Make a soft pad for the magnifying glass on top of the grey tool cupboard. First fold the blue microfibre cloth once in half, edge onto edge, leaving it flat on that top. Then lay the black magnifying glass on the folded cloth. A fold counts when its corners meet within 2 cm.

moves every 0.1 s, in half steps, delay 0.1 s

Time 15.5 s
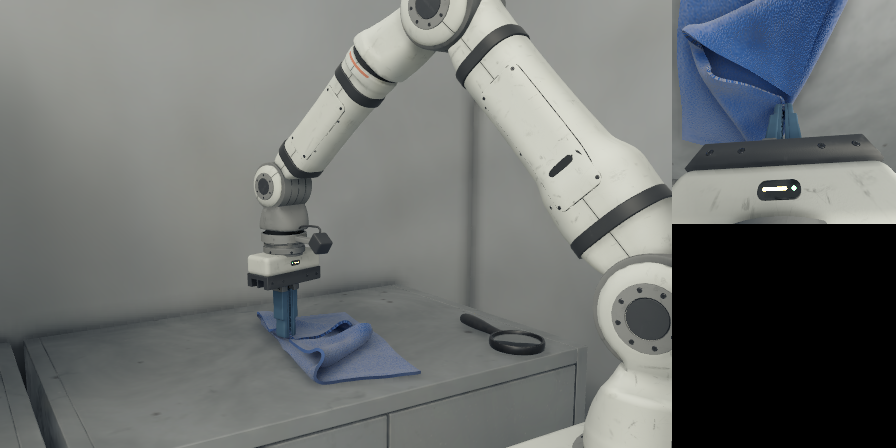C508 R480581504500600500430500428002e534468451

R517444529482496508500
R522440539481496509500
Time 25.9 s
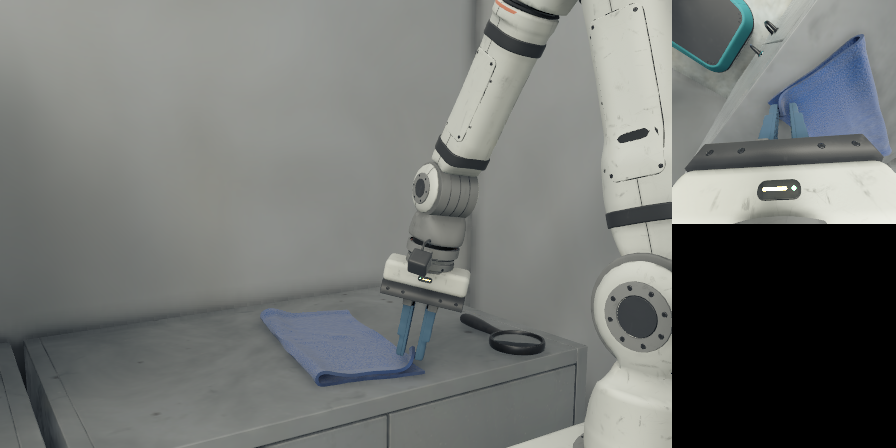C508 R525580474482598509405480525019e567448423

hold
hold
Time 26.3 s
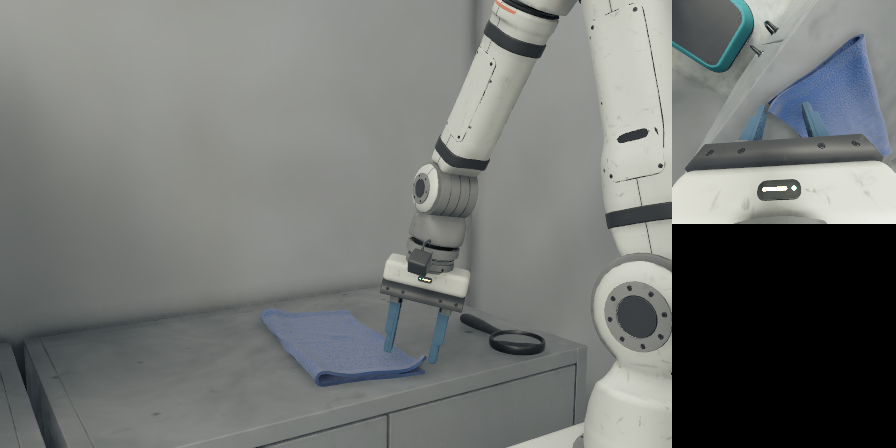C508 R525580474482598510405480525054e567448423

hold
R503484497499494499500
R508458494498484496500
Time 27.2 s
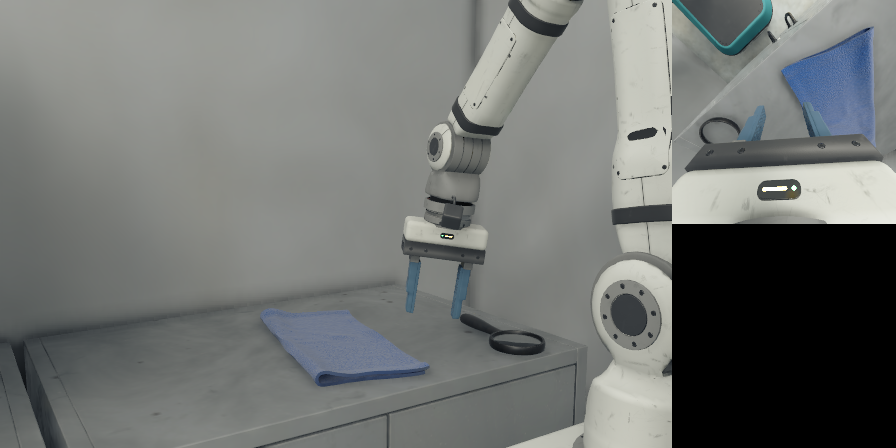C508 R535567484487599505401487503054e573447419

R564514587500476492500
R564522584498476490500
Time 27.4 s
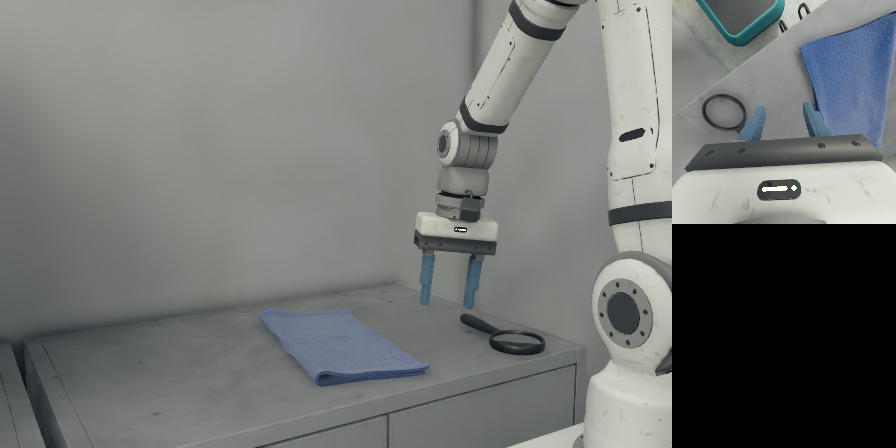C508 R542568493489599503401490494054e572448425

R564530584498476490500
R562534583501474490500
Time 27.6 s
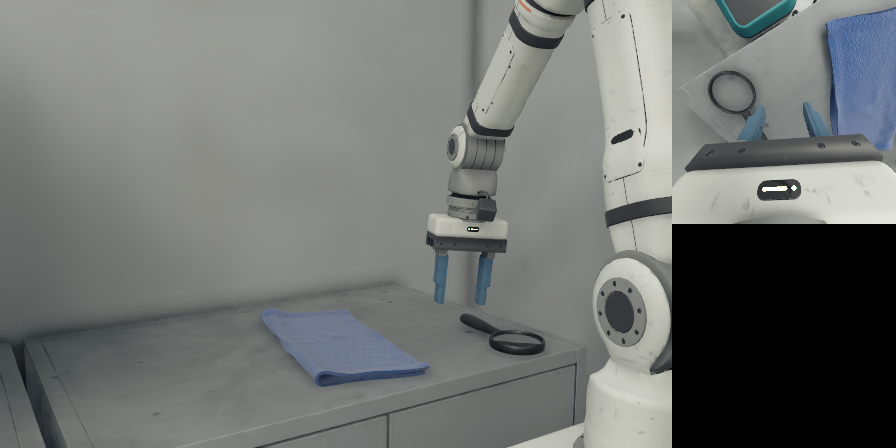C508 R549569502492600501401492486054e572450433

R558532573501474490500
R547528561500476492500
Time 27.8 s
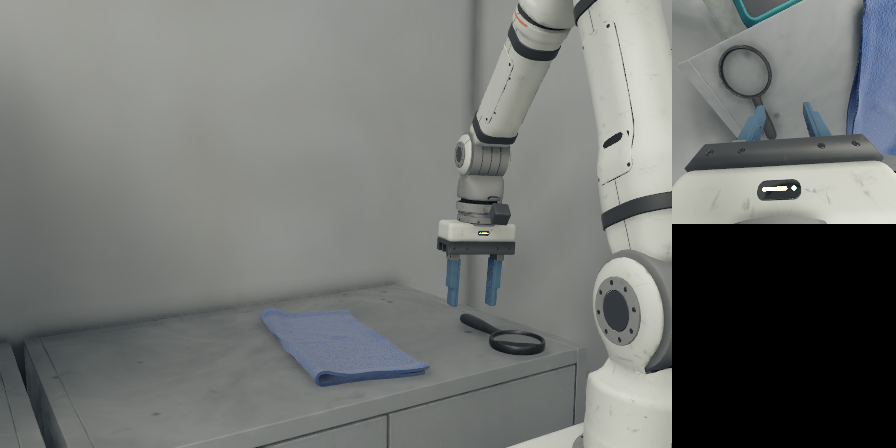C508 R555573510495600500403495477054e572452441

R530520541501482493500
R515510519501490496500
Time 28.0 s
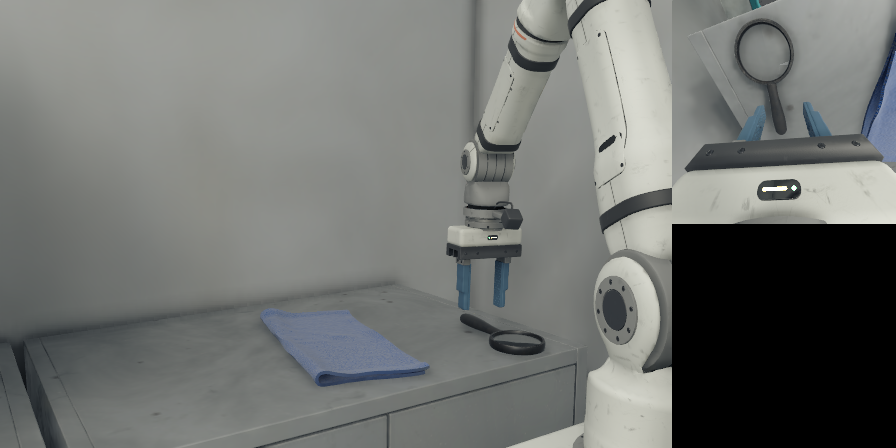C508 R561576517498600500405498468054e572455448

hold
hold
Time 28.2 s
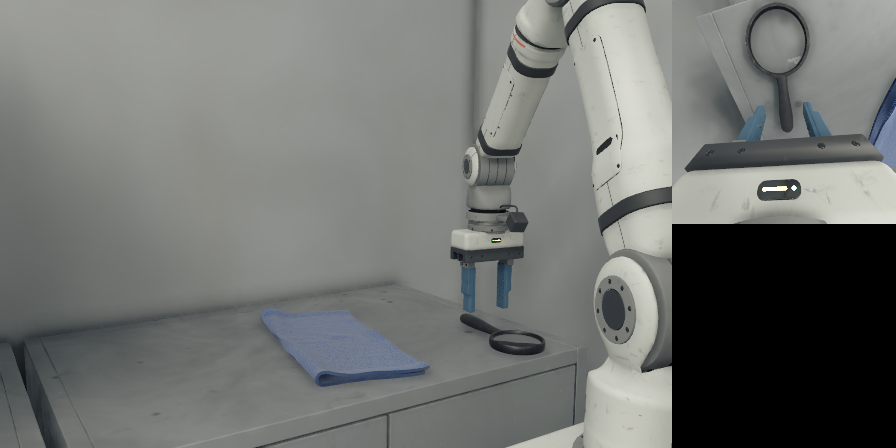C508 R562577519500600500407500464054e572456450

hold
R500524500
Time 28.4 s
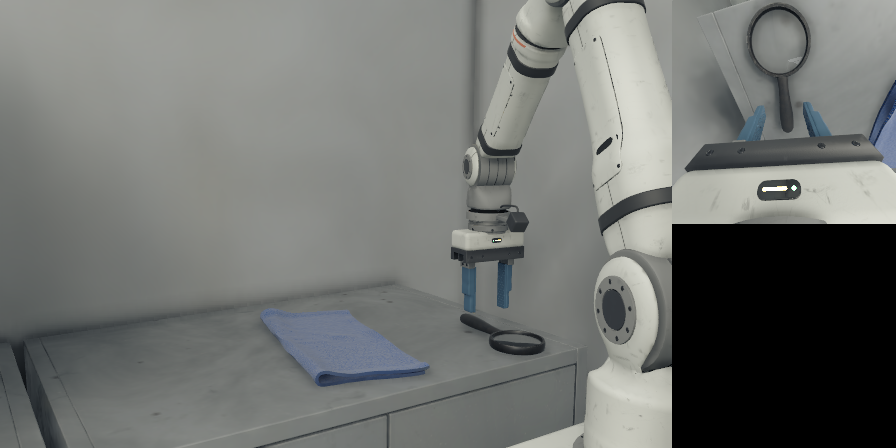C508 R563577519500600500407500464054e572456450

R500544500500502500500
R501550501
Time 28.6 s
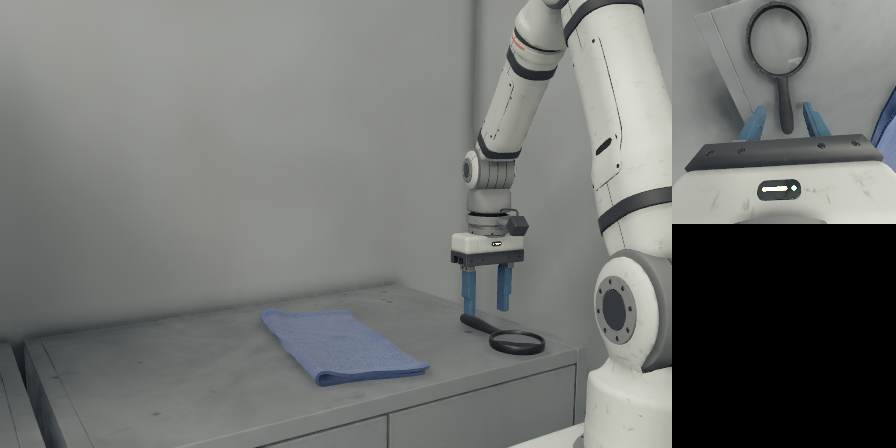C508 R563580519500600500407500464054e572456451

R501536501500502500500
R501518499
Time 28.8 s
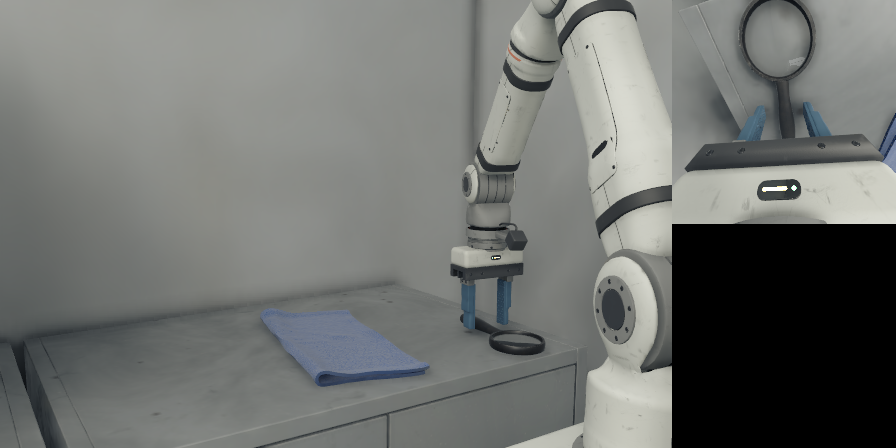C508 R563585519500600500406500465054e572458455

hold
R500500500
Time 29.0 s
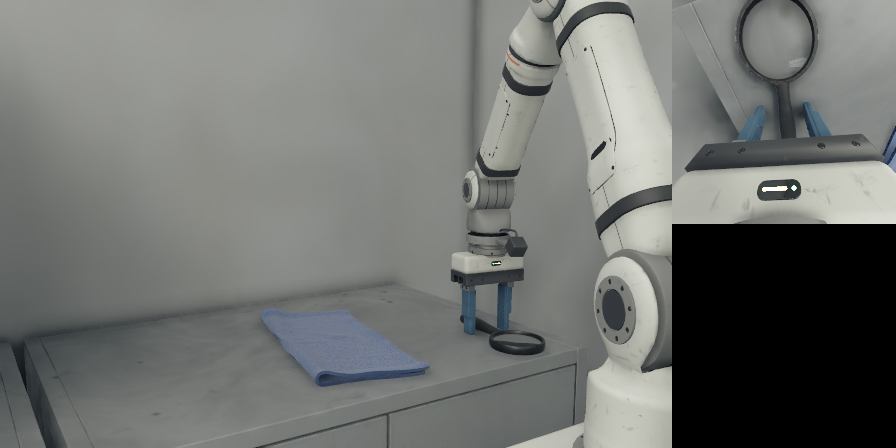C508 R563586519500600500406500465054e572459456

hold
R500500500500500500494
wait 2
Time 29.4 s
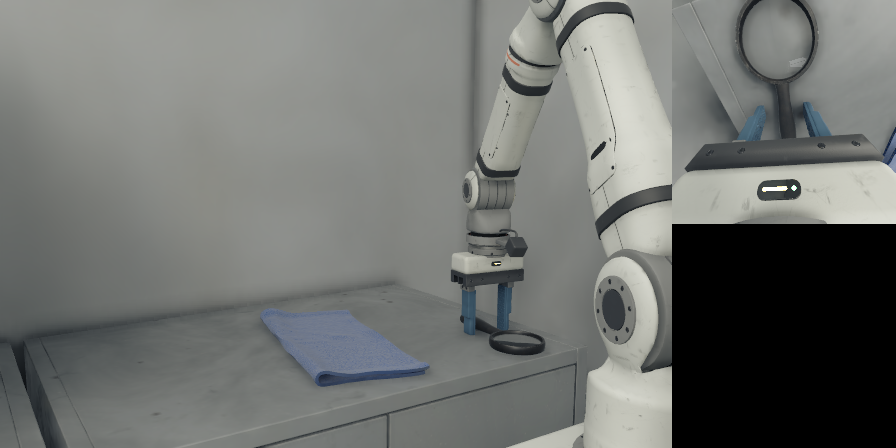C508 R563586519500600500406500465054e572459456

R500500500500500500494
R500500500500500500494
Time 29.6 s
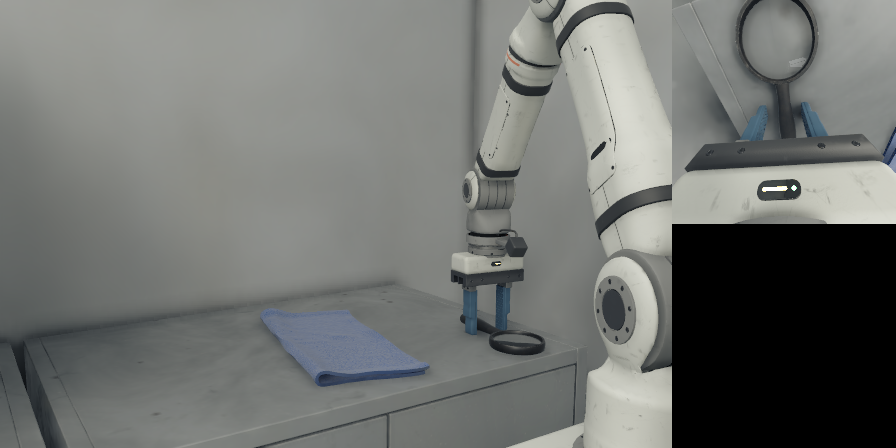C508 R563586519500600500406500465045e571459456

R500500500500500500494
R500498500500500500494
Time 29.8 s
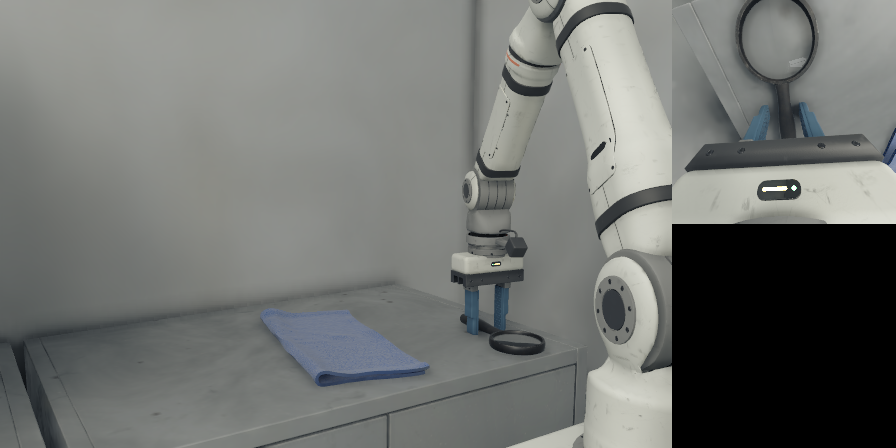C508 R563586519500600500406500465039e571459456

R500498500500500500494
R500500500500500500494
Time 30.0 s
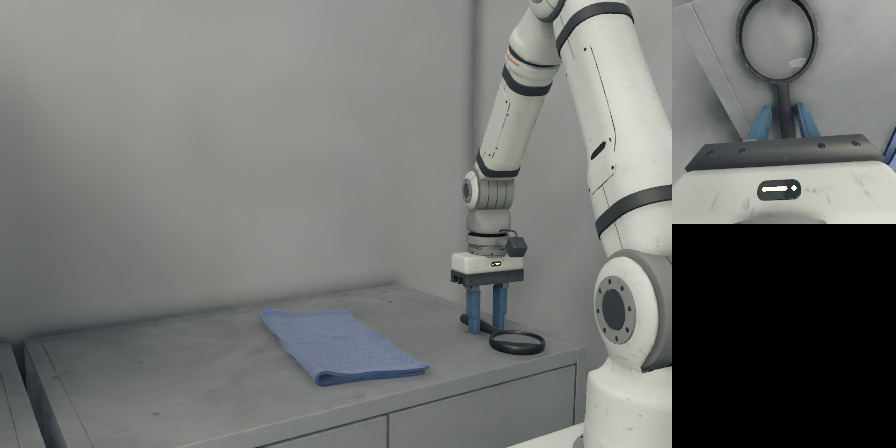C508 R563586519500600500406500465033e571459456

R501500499500500500494
R501500499500500500494
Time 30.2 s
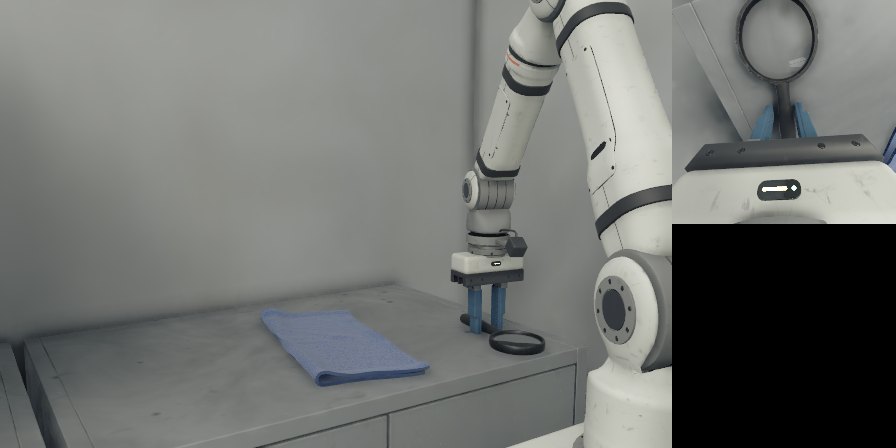C508 R563586519500600500406500465027e571459456

R500498500500500500494
R500500500500500500494
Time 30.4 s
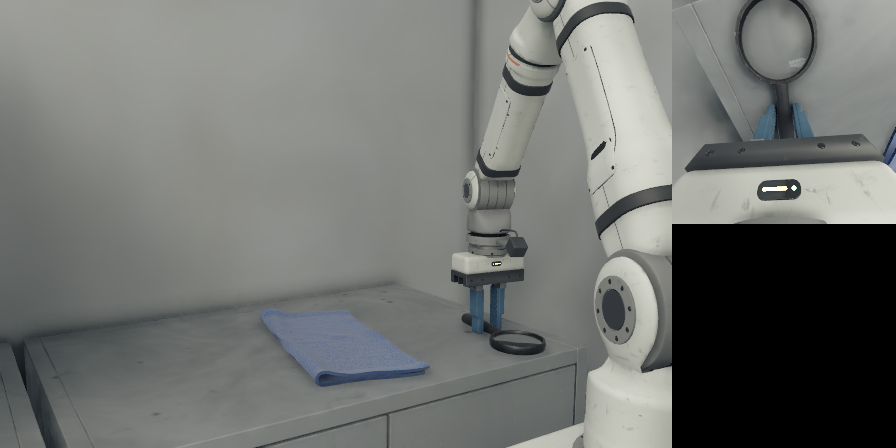C508 R563586519500600500406500465021e572459456

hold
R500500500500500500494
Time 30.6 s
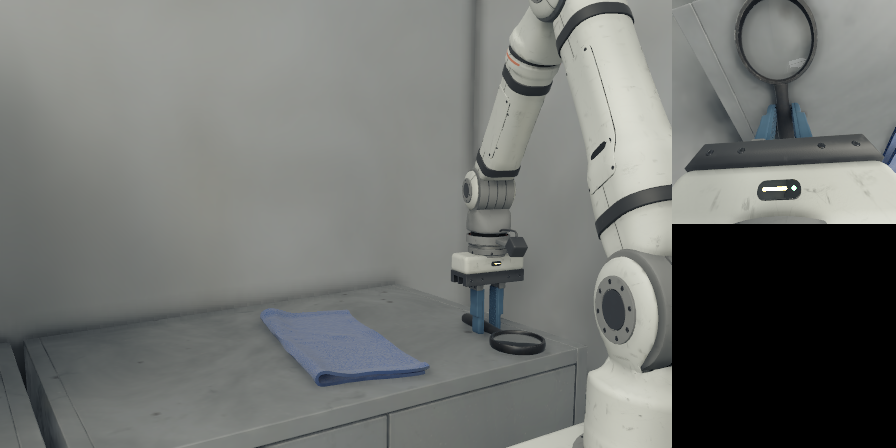C508 R563586519500600500406500465021e572459456

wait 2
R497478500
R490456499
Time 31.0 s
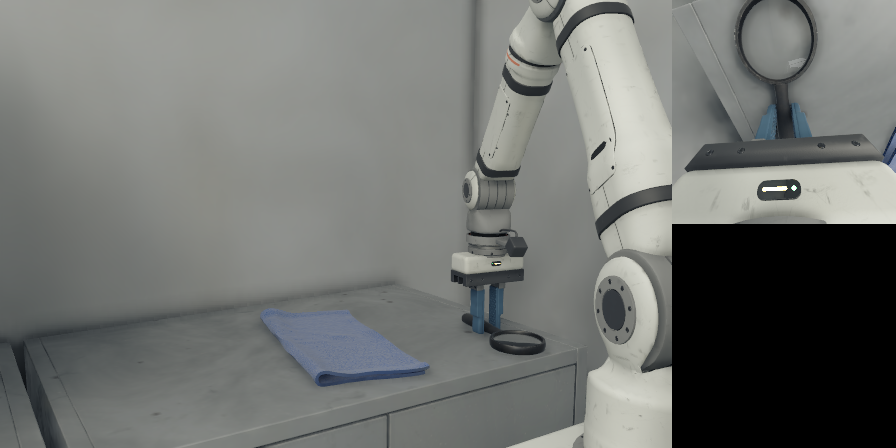C508 R563586519500600500406500465021e572459456

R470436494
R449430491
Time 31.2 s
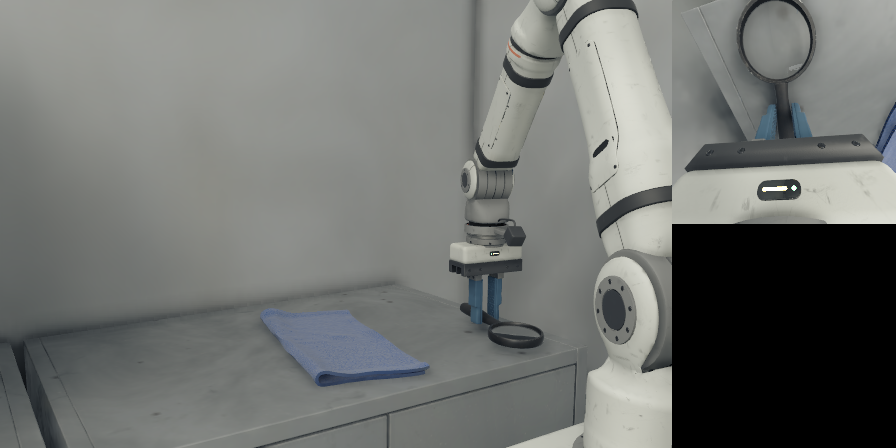C508 R561581519500600500406500465022e572458454

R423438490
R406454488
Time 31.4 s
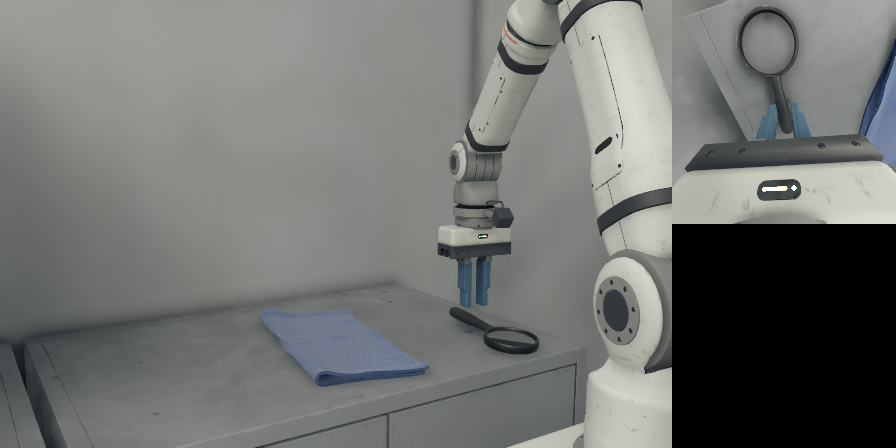C508 R555573518500600500406500465016e570455449

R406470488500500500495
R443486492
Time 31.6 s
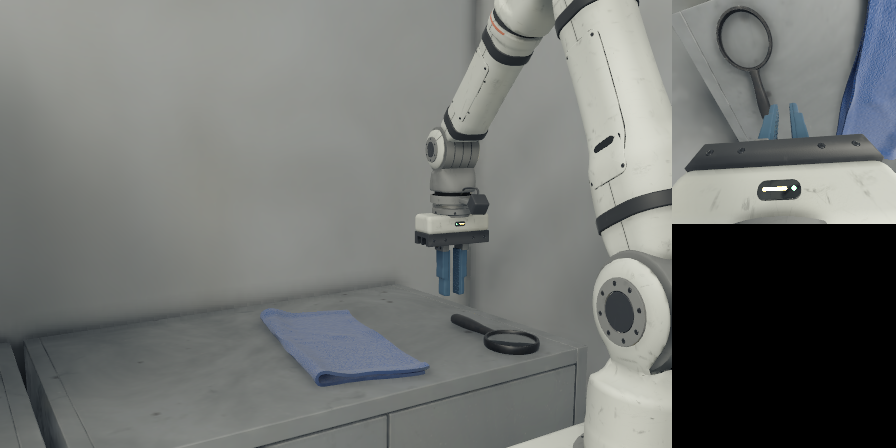C508 R545569517501600500406501465015e567454446

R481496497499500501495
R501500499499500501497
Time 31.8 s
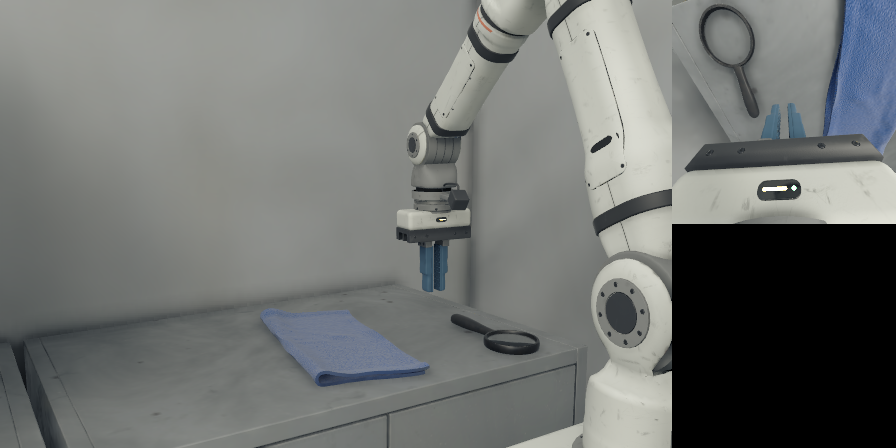C508 R540568516501600500406501465010e565454445

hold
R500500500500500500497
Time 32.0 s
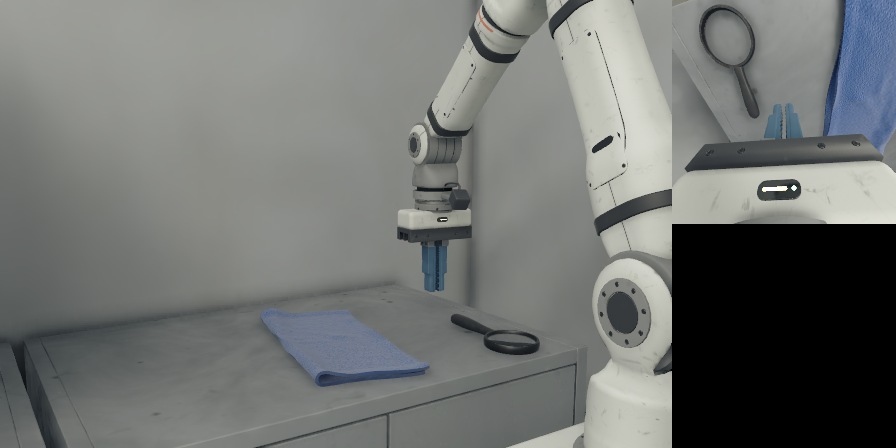C508 R540568516500600500406500465005e565454445

R510502501500498500540
R531508504500496500540
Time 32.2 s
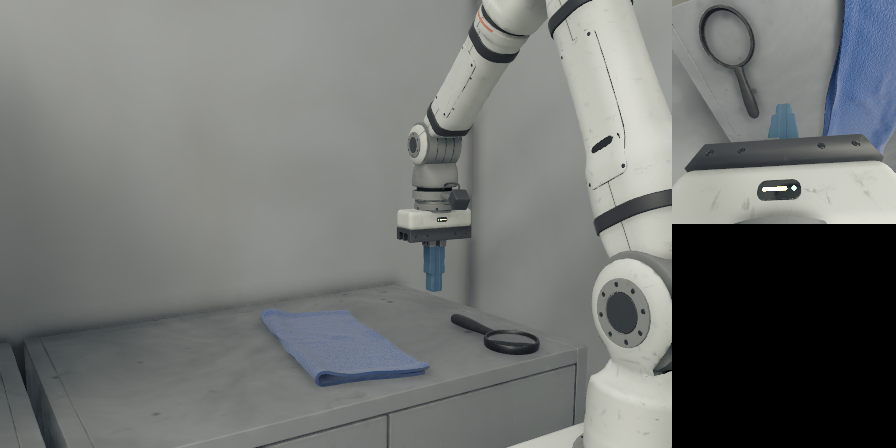C508 R540568516500600500406500465000e565454445

R550516507500492500540
R561522510500492500540
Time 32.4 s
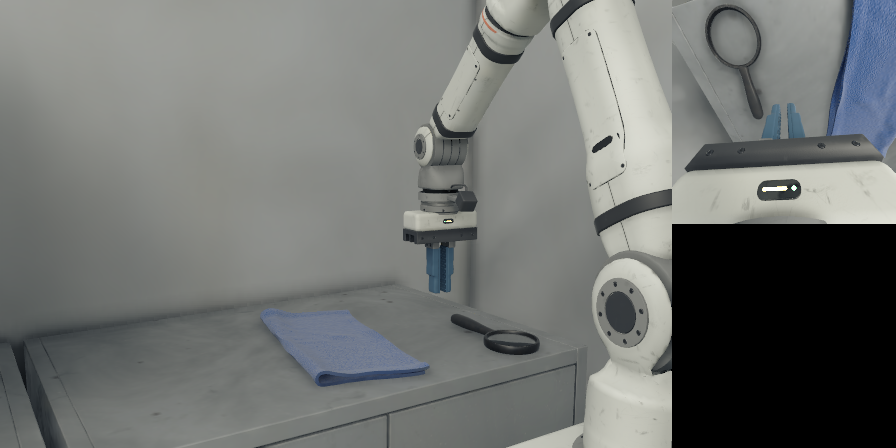C508 R544569517500600500407500463014e566454445

R561528510500492500536
R557536508500492500500
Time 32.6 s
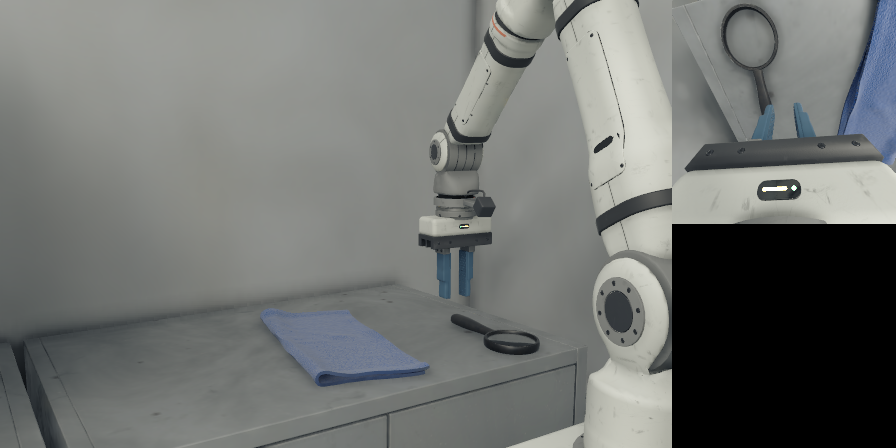C508 R551571518500600500408500460032e568455447

R544544508500492500500
R527554506
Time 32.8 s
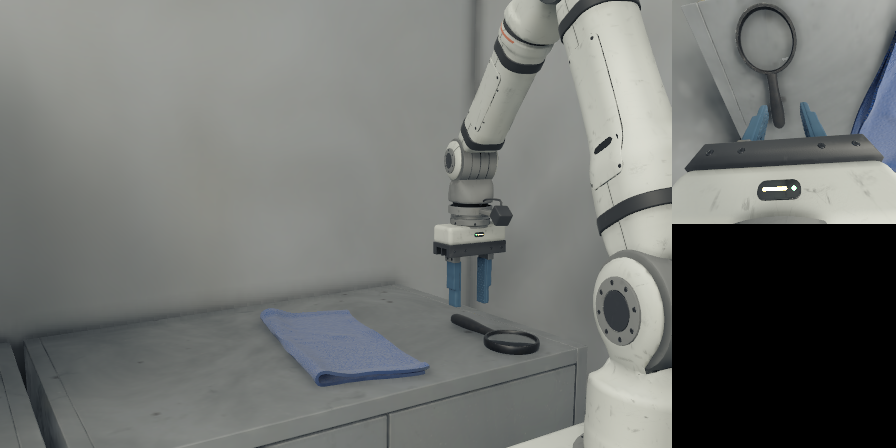C508 R556575518500600500409500458050e570455449

R511554502
R503542500
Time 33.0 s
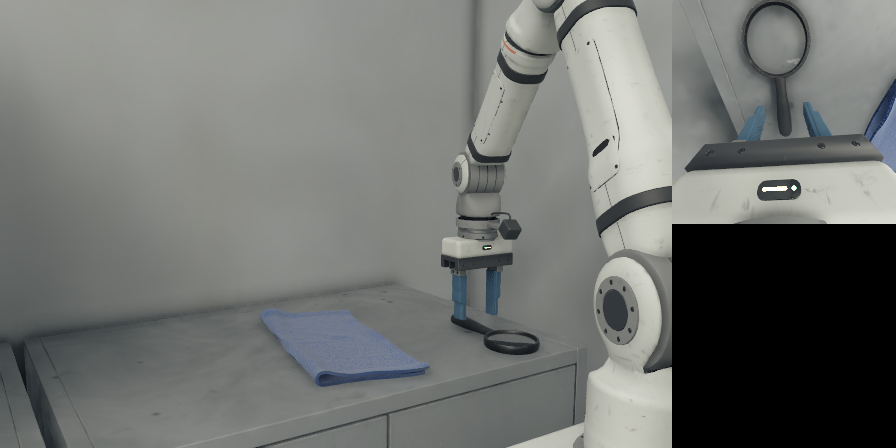C508 R559581519500600499410500457054e570457452

R500526497
R499512499
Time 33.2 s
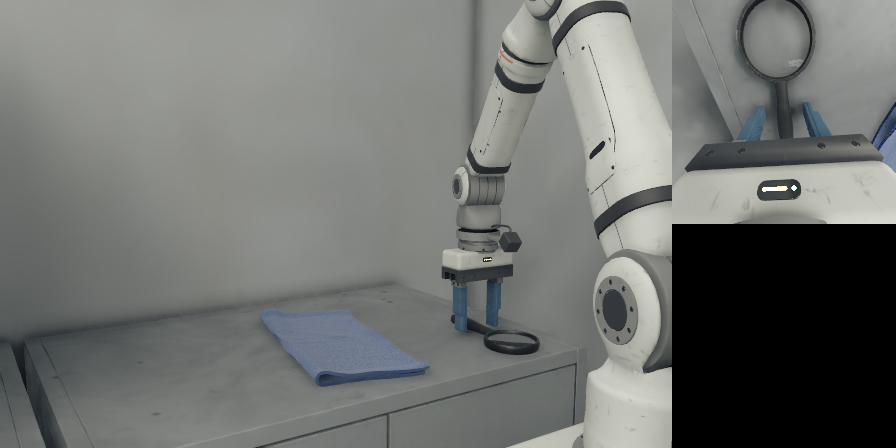C508 R559585519500600499410500457054e570459455

hold
hold
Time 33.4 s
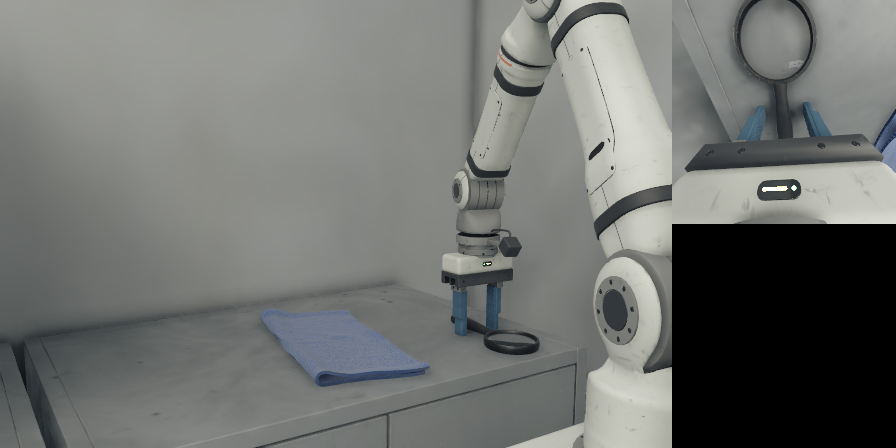C508 R559586519500600500410500457054e570459456

hold
R501500499501500501492
hold
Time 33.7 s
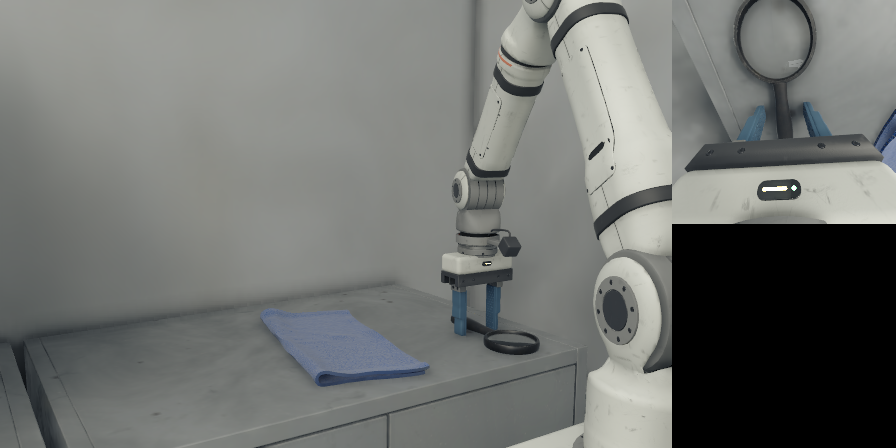C508 R558586519500600500410500457054e570459456

R500498500500500500500
R499498501500500500492
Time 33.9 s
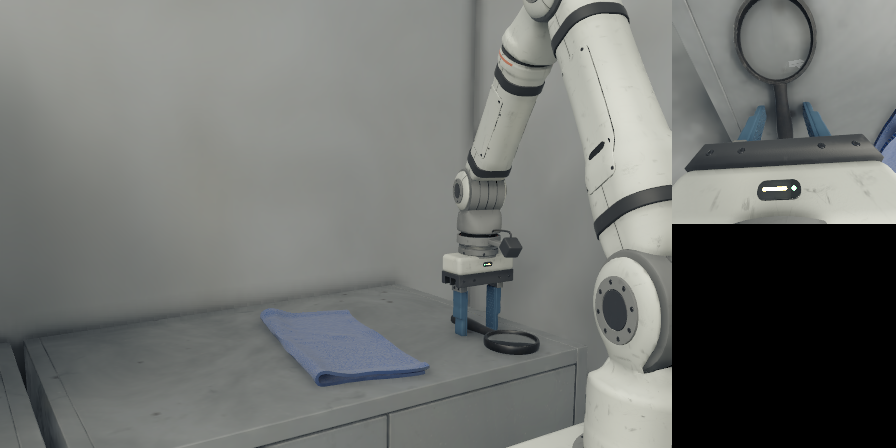C508 R559586519500600500410500457048e570459456

hold
R501500499500500500492
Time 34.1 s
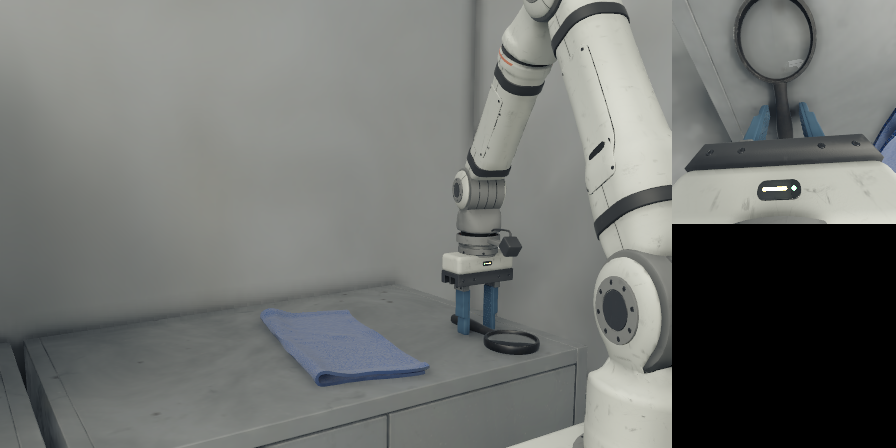C508 R558586519500600500410500457040e570459456

hold
R500500500500500500492
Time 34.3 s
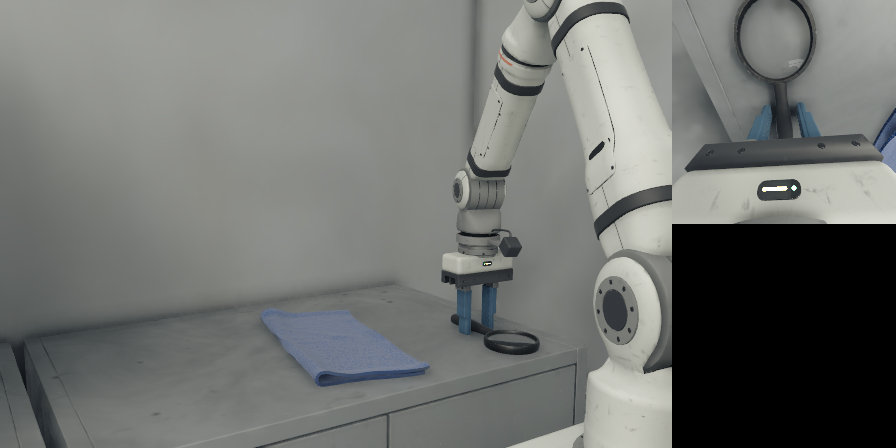C508 R559586519500600500410500457032e570459456

hold
R500500500500500500492
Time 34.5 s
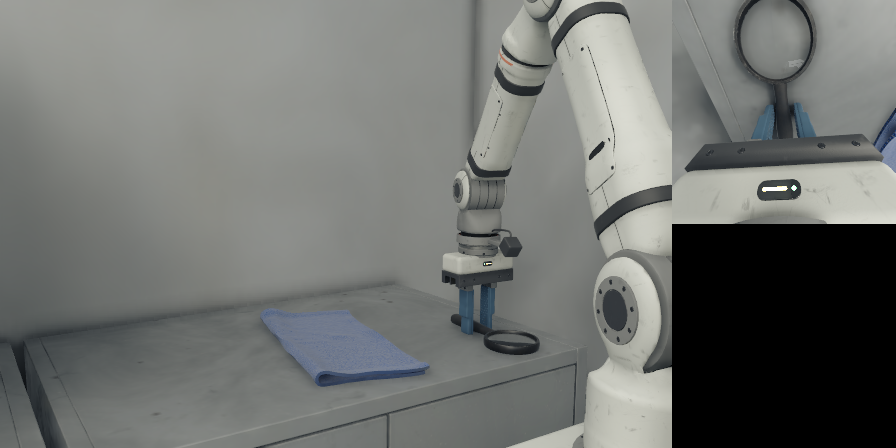C508 R559586519500600500410500457024e570459456

hold
hold
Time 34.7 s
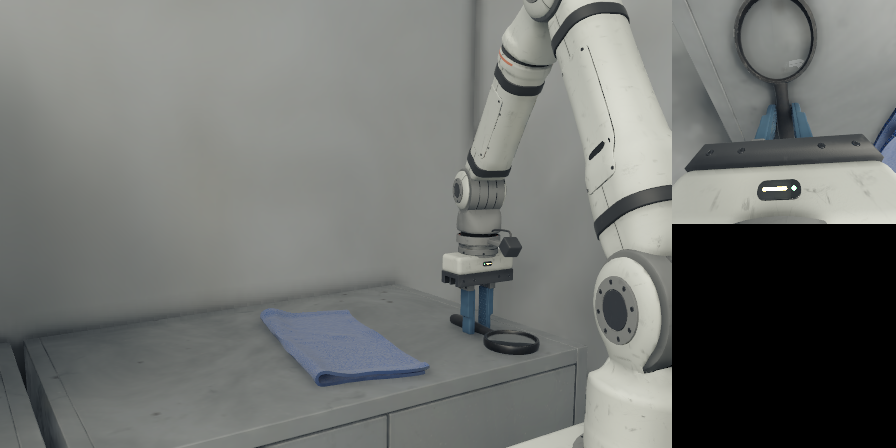C508 R559586519500600500410500457021e570459456

hold
R500500500500500500492
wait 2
R497478500
R491458498
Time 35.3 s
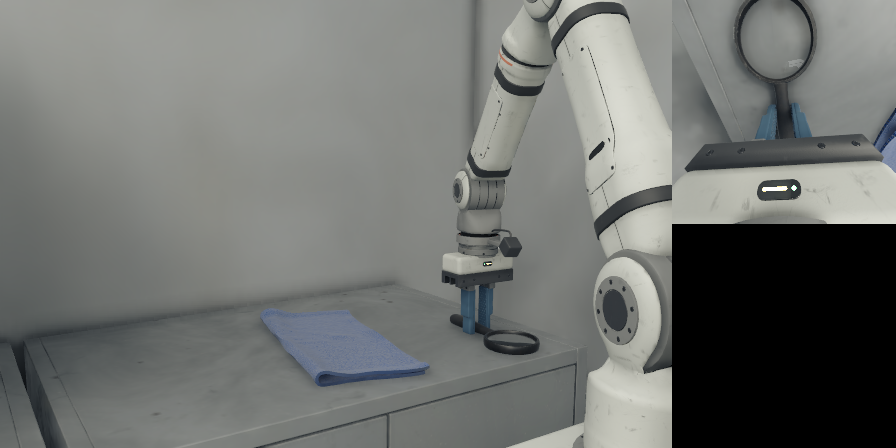C508 R559586519500600500410500457021e570459456

R474438496
R453434493499502499500
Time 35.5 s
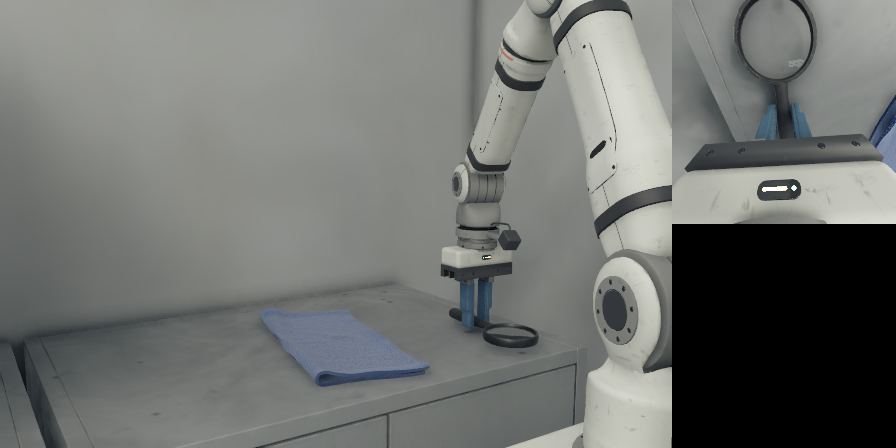C508 R558582519500600500410500457021e570458453

R429440490
R412452488500502500500
